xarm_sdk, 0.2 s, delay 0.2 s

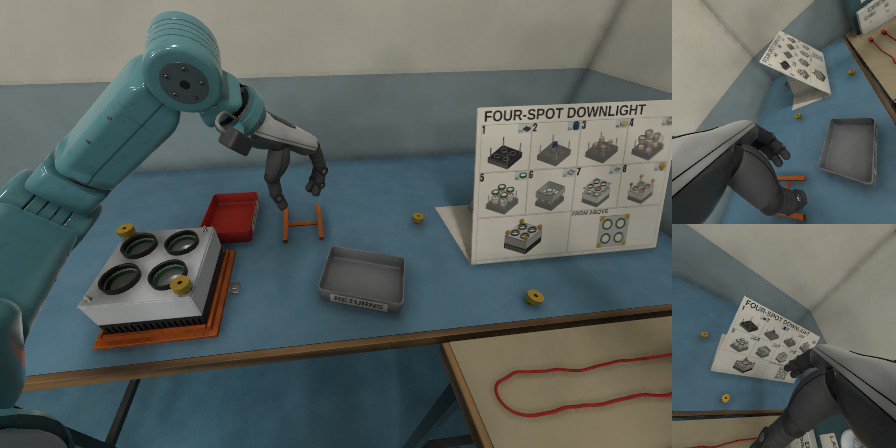R 538 -181 332, 0 0 -100, 100 -1 0, 96, tips 15 -12 123, 21 106 124, 4 106 125. L 495 259 182, -1 0 -100, -94 35 1, 45, tips 15 -17 124, 21 -77 126, 4 -77 125. Base. Camera 201 39 438, 67 35 -66, 46 -89 0
right.set_servo_cartesian([537.9, -180.6, 332.2, -179.8, 0.1, 89.5])
right.set_gripper_position(850)
right.move_thumb(15.0, -11.9, 123.1)
right.move_index(21.2, 105.6, 124.2)
right.move_middle(4.1, 106.2, 125.3)
left.set_servo_cartesian([495.3, 259.1, 182.1, 179.6, -0.2, -110.6])
left.set_gripper_position(403)
left.move_thumb(15.1, -16.7, 124.4)
left.move_index(21.4, -77.2, 125.6)
left.move_middle(4.0, -77.2, 125.3)
base.move(0.0, 0.0, 0.0)

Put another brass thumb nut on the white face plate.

right.set_servo_cartesian([537.8, -180.3, 332.1, -179.8, 0.0, 89.5])
left.set_servo_cartesian([533.4, 163.3, 174.5, 179.8, -0.1, -110.8])
left.set_gripper_position(404)
left.move_thumb(15.5, -17.2, 124.5)
left.move_index(21.4, -77.3, 125.6)
left.move_middle(4.1, -77.2, 125.2)
base.move(0.1, 0.1, 0.0)
